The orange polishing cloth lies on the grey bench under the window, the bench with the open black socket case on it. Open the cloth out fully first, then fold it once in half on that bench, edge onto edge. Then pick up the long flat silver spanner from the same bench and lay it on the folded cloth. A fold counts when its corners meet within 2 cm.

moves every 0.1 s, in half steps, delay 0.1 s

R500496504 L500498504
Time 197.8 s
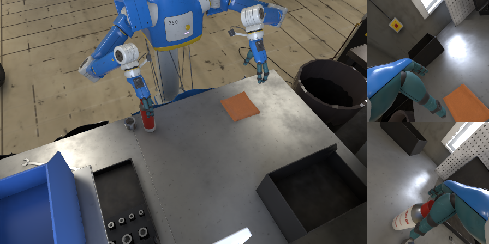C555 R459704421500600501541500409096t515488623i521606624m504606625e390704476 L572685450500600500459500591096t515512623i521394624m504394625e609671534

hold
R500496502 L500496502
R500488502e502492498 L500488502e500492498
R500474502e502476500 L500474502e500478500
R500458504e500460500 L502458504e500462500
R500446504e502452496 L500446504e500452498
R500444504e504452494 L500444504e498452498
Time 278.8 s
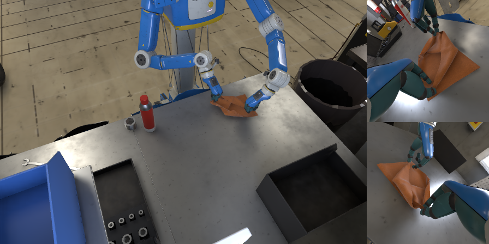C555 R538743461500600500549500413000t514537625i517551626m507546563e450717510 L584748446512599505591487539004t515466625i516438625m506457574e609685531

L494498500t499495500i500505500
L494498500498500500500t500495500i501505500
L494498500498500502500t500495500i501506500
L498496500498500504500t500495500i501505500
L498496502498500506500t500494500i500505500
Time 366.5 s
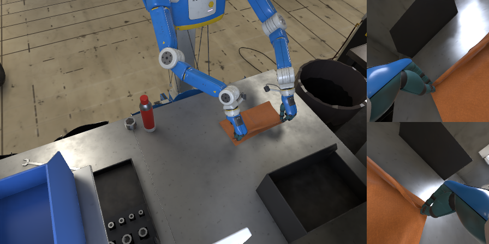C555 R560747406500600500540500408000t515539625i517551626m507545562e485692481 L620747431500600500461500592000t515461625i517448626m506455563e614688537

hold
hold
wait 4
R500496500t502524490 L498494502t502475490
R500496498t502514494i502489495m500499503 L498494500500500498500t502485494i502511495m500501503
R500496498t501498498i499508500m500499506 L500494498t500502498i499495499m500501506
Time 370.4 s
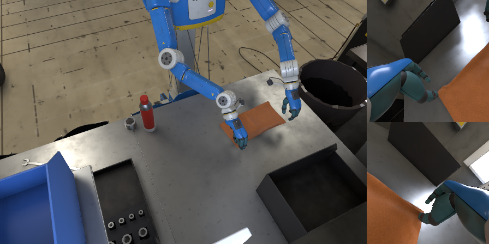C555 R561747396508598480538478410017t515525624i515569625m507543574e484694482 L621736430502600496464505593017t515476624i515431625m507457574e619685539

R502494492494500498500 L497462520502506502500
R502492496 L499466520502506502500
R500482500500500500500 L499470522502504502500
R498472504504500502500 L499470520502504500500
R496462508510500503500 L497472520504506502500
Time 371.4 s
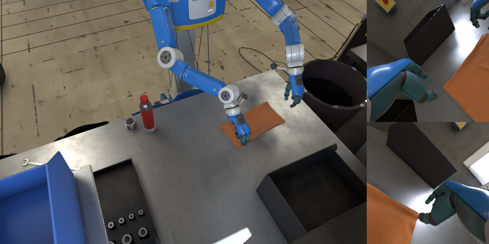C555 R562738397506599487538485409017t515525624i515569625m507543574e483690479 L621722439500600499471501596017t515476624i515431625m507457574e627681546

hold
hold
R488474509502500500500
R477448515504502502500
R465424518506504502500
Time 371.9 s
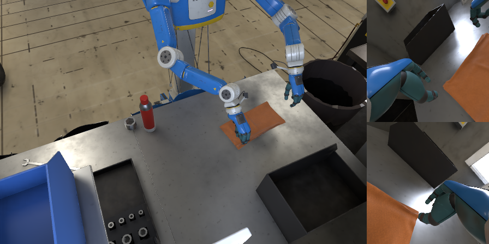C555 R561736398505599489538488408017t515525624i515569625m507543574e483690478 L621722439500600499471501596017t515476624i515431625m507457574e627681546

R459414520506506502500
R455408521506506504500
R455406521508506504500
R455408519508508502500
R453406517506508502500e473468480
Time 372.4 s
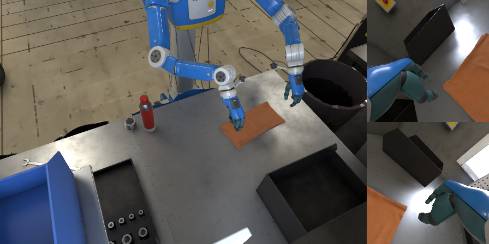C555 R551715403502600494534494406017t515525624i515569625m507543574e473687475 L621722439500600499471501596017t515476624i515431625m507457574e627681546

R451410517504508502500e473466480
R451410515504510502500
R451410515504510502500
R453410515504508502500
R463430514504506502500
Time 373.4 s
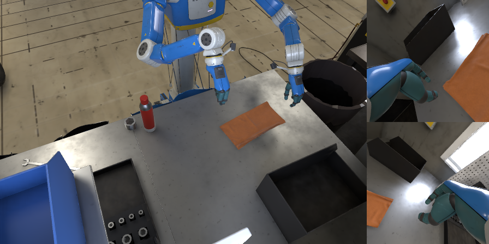C555 R533681409500600500523500403017t515525624i515569625m507543574e464674469 L621722439500600499471501596017t515476624i515431625m507457574e627681546

hold
Rt500496501i500505501
Rt500485502i499517502
Rt500473501i500525501
Rt501471499i501530498
Rt500476497i501521497
hold
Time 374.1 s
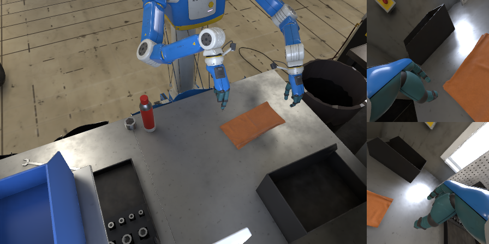C555 R533681409500600500523500403052t515502626i515594627m507544575e464674469 L621722439500600499471501596017t515476624i515431625m507457574e627681546

hold
hold
hold
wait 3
B500496500
B500487500
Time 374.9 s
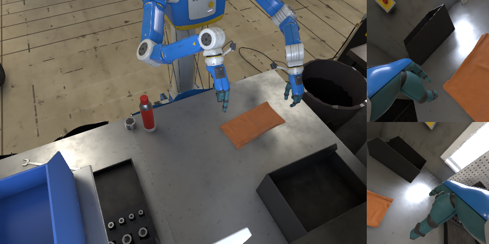C555 R533681409500600500523500403071t515488623i515605624m507544575e464674469 L621722439500600499471501596017t515476624i515431625m507457574e627681546

B500474500
B500463500
B499453500
B499444500
B499438500
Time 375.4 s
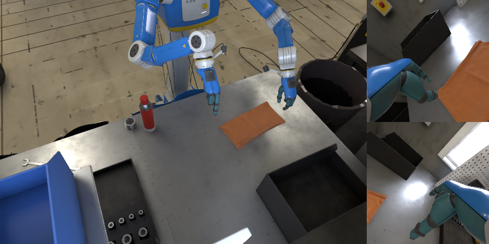C555 R521680404499600500523500403071t515488623i515605624m507544575e449674463 L609722434500600499471501596017t515476624i515431625m507457574e613681539

B500435500
B500434500
B500433500
B499437500
B499442500
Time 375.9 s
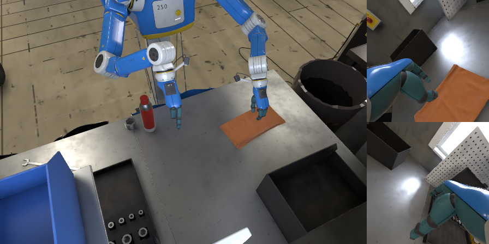C555 R487681389500600500523500403071t515488623i515605624m507544575e419674449 L576722419501600499471501596017t515476624i515431625m507457574e582681526

B499451500
B500459499
B500471500
L512500507500500502500 B500483500
hold
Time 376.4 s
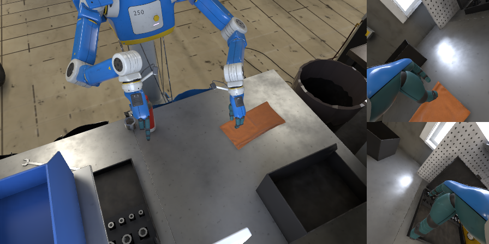C555 R464681379501600501523500403071t515488623i515605624m507544575e397674439 L552722409501600499471501596017t515476624i515431625m507457574e560681516

hold
hold
hold
hold
hold
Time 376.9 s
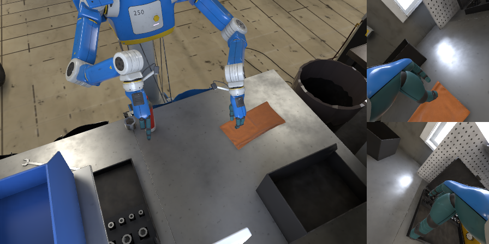C555 R465680380500600500523500403071t515488623i515605624m507544575e396674439 L553722410500600499471501596017t515476624i515431625m507457574e559681516

R494498500 L494496500
hold
hold
R474496504500504500500t501506501i500494501
R442498503500510500500t501515501i500484500
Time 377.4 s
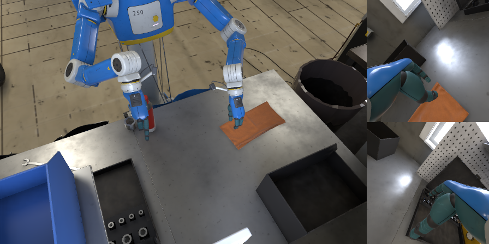C555 R464681379500600500523500403071t515488623i515605624m507544575e395674439 L552722409500600500471501596017t515476624i515431625m507457574e559681516

R410498501500514500500t500516499i500484498
R396498502500514500500t500513495i500486492
R388498503500516500500t500511488i501487483
R388498501500518500500t501511484i501489485
R390498501500518500500t501510487i501490491
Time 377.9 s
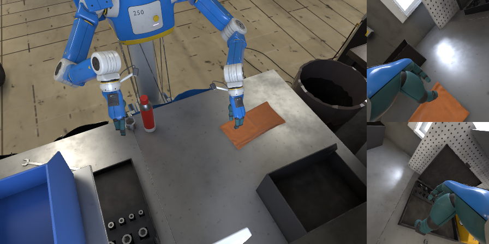C555 R442681379500600500512500401040t516508620i516582617m507544575e380677442 L552722409500600499471501596017t515476624i515431625m507457574e559681516

R392498502500516500500t501513493i501491498
R394498502500516500500t500510497i500495500
R392498502500518502500t500505499i500495500
R392500502502518502500i500498500
R392502500500516500500
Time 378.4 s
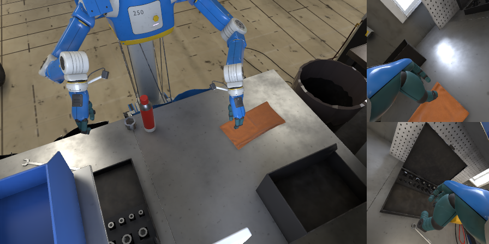C555 R414681379501600500496500400018t517524607i517570608m507544575e363679450 L552722409500600499471501596017t515476624i515431625m507457574e559681516

R398518498500514500500
R404538496500510500500i500498499
R413558491t501503499i501495498m500500498
R423570489500502502500t500501500i500499500m499500500
R431578488t501502500i500502501 L502498502
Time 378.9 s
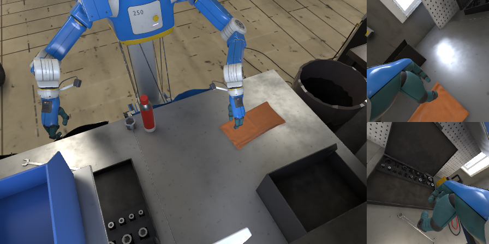C555 R388689377501600500486500401017t517524606i517567607m507544574e350681462 L552722409500600499471501596017t515476624i515431625m507457574e559681516

R433578488t500501500m500500501
R433578488
R433580490e486516531
R437582490
R443586491
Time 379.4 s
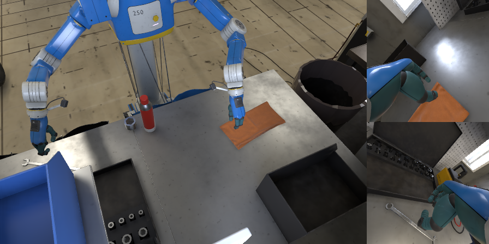C555 R369710373501600501485501401015t517526606i517569608m506544574e344687472 L552722409500600499471501596017t515476624i515431625m507457574e559681516

R455590493
R466594496
R480576497
R488554501
R496524502
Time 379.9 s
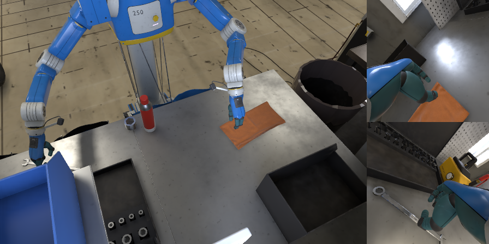C555 R358734370501600501485501401015t517526606i517569608m506544574e346693476 L552722409500600500471501596017t515476624i515431625m507457574e559681516

R500506504
hold
hold
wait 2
R504494502
hold
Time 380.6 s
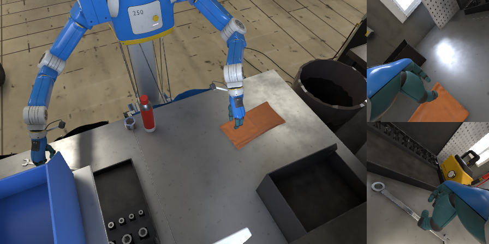C555 R358738370500600500485500401015t517526606i517569608m506544574e346694477 L552722409500600500471501596017t515476624i515431625m507457574e559681516

hold
hold
R498514508
R497532512500498500500
R495550516
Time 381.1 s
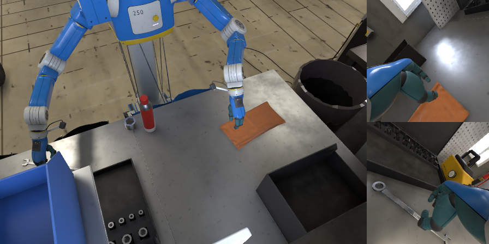C555 R358740371500600500485500401015t517526606i517569608m506544574e347695477 L552722409500600500471501596017t515476624i515431625m507457574e559681516

R497554516498498500500
R497550512
R498532506
R502514502
hold
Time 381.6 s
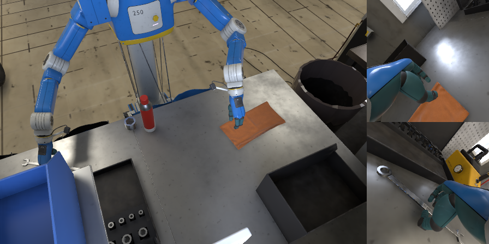C555 R357752373501600500487500401015t517526606i517569608m506544574e348699480 L552722409500600500471501596017t515476624i515431625m507457574e559681516

hold
hold
R500498504500498502500
R500504504
R500506504
R500504502
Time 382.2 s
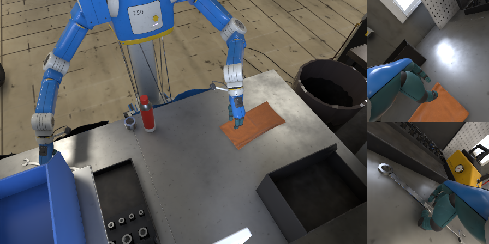C555 R357753373500600500487500401015t517526606i517569608m506544574e349699480 L552722409500600500471501596017t515476624i515431625m507457574e559681516

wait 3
Ri499500500
R500500504
hold
hold
Rt500505501i500496501
hold
hold
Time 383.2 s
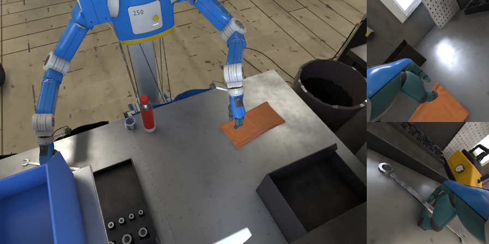C555 R357754373500600500487500401014t517526606i517568607m506544574e349699480 L552722409500600499471501596017t515476624i515431625m507457574e559681516

Ri500495500
hold
R500500502t500497500i501495500
Rt500496500i500498501
Rt500500499i500499499m500500499
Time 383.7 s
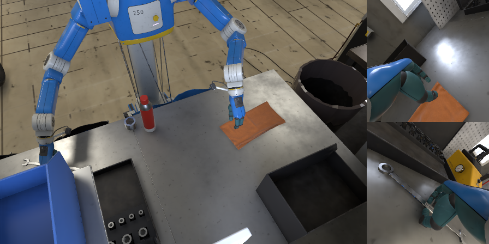C555 R357754373500600500487500401007t517530607i518562608m506544574e349699480 L552722409500600499471501596017t515476624i515431625m507457574e559681516

Rt500503499i500498499m500500497
R500498504
Rt501503499m500500497
Rt501503499i501497499m500500497
R502498502i500497500m500500497
Rm500500497
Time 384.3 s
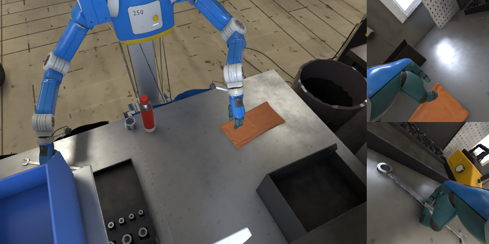C555 R357754373500600500487500401004t518532605i518559607m507544571e349699480 L552722409500600500471501596017t515476624i515431625m507457574e559681516

Rt500502500m500500497
Rm500500497
Rm500500497
R500500502m500501498
hold
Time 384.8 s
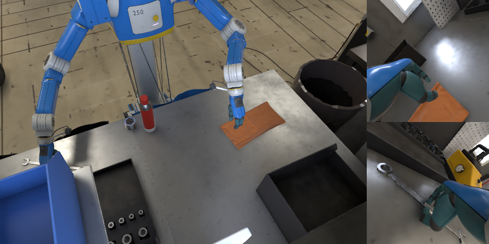C555 R357754373500600500487500401003t518533606i518559607m507544565e349699480 L552722409500600499471501596017t515476624i515431625m507457574e559681516

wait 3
R500494502t500504498i501495498
R502488502t500505497i501494497m500500499
R502480502
R500472502t500507497i501492496m500500498
R500462504
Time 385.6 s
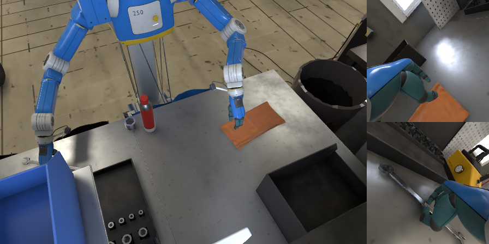C555 R357752373500600500487500401002t518534605i518558607m507545564e348699480 L552722409500600500471500596017t515476624i515431625m507457574e559681516

R502454504
R502440502
R502426502
R510406503500498500500
R520394505500494500500
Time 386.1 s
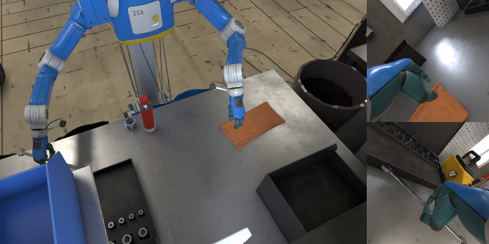C555 R357738373500600500488500401001t518535605i518558608m507545563e345695480 L552722409500600500471500596017t515476624i515431625m507457574e559681516

R530388504500490500500
R538388506500488500500
R547394507502486500500
R553396507502484500500t500504499i502491495
R557400509500484500500
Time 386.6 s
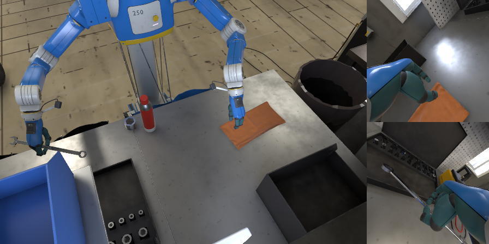C555 R366711374499600500498500400001t518535605i518558608m507545563e341687475 L552722409500600500471501596017t515476624i515431625m507457574e559681516

R559400509500484500500
R565402510500482500500
R571408510500482498500
R581424511500482498500
R591440513500482500500
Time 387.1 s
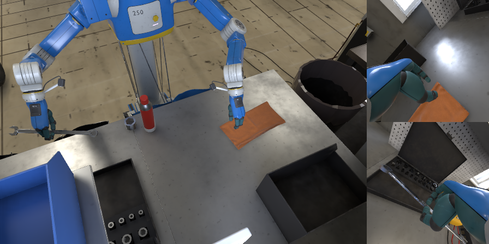C555 R383687376500600500513500401001t518535606i519558609m507545563e343678465 L552722409500600500471501596017t515476624i515431625m507457574e559681516

R603458514500484500500
R609476514502486500500
R611488513500486500500
R611492513500486498500
R611494515500486498500
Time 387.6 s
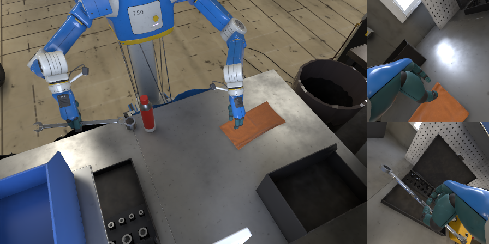C555 R410680378499600500527500404001t518535606i519558609m507545563e354675454 L552722409500600500471500596017t515476624i515431625m507457574e559681516

R611494515500486500500
R613496515500486500500
R611496515500488498500
R613496515500488498500
R611494515500486498500i502491493
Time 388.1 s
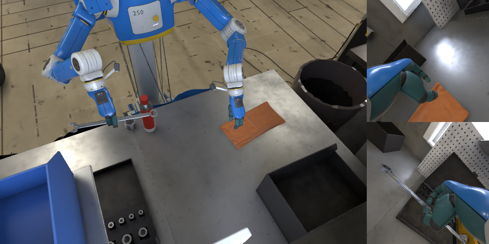C555 R439680382500600501538501408001t518535606i519558609m507545563e370675445 L552722409500600500471500596017t515476624i515431625m507457574e559681516

R609494516498486500500
R611496515498486500500
R611496515500488498500
R611496515500488498500
R611496515500486500500
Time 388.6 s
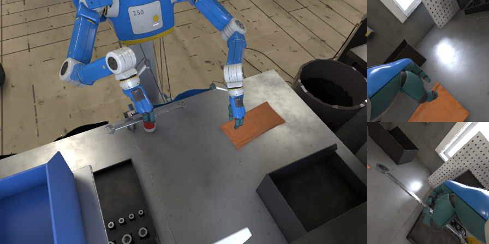C555 R469680385500600501549501413002t518534606i520557608m507545563e390674439 L552722409500600500471501596017t515476624i515431625m507457574e559681516

R605494514500486500500
R585494513498490498500
R559494511498494498500
R528496506500496498500
hold
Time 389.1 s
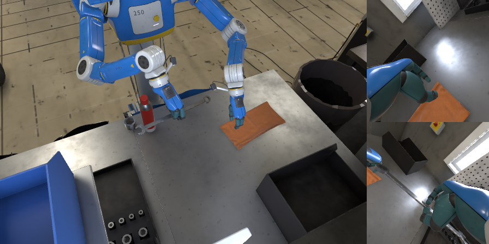C555 R491679388499600501557501418002t518534606i520557608m507545563e408670437 L553722409500600499471501596017t515476624i515431625m507457574e559681516

hold
hold
hold
hold
R496496502
hold
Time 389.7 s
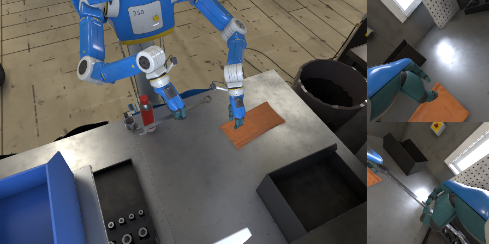C555 R491680388500600501557501418002t518534606i520557608m507545563e409670437 L553722409500600499471501596017t515476624i515431625m507457574e559681516

hold
Rt501504499
hold
hold
B500503500
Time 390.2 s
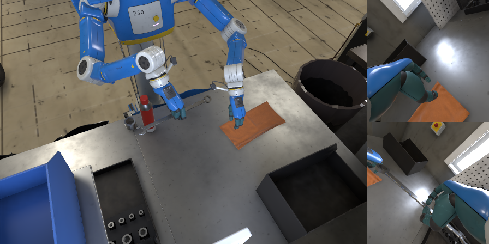C555 R491680387500600501557501418002t518534606i520557608m507545563e409670437 L553722409500600499471501596017t515476624i515431625m507457574e559681516

B500511500
R500496504 B500523500
B500536500
R517494511498500502500 B500546501
B500555501
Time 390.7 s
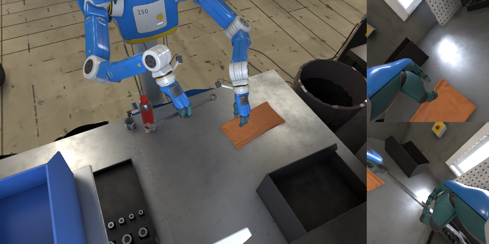C555 R499680391501600501557501418002t518534606i520557608m507545563e417670441 L561722413501600500471500596017t515476624i515431625m507457574e567681519

B500561501
B500565501
B499567501
B499566501
B500564501
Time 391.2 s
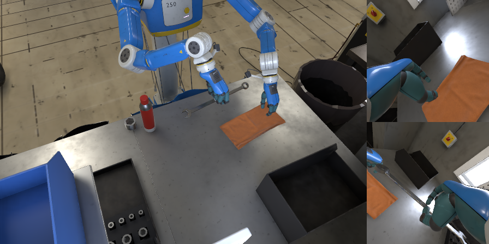C555 R532680406499600500557501418002t518534606i520557608m507545563e447670454 L594722428500600500470500595017t515476624i515431625m507457574e596681533

B500559501
B500551501
B500542501
B500531501
B500519500
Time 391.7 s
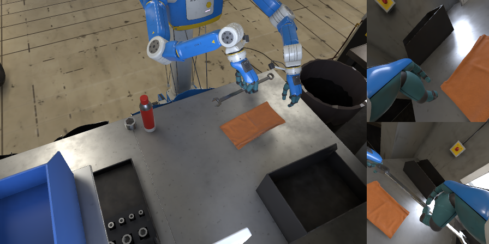C555 R559680418499600500558501418002t518534606i520557608m507545563e473670466 L620722440499600499470501595017t515476624i515431625m507457574e622681545

hold
hold
hold
hold
hold
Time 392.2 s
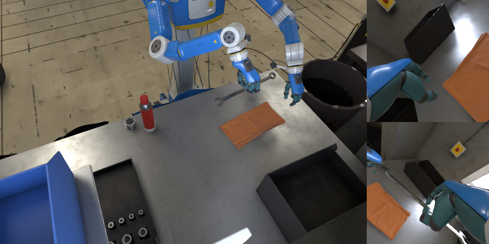C555 R558680418500600501558501418002t518534606i520557608m507545563e477670468 L620722440500600500470501595017t515476624i515431625m507457574e626681547

hold
R519522511 L521490519
R527552512 L536480532
R537580516 L551470545
R543590519 L559466553
